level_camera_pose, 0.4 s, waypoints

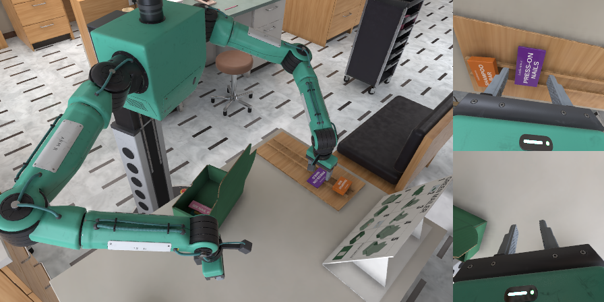R -17 841 412, 16 98 11, 10 9 -99, 40. L 381 956 874, 15 98 15, -69 0 73, 72. Base. Camera 1014, 0 69 72, 100 -1 0
R496710353516598511510509401040 L595739469515598515431500573072 B500500500

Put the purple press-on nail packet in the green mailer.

L596748470516598516431499573046
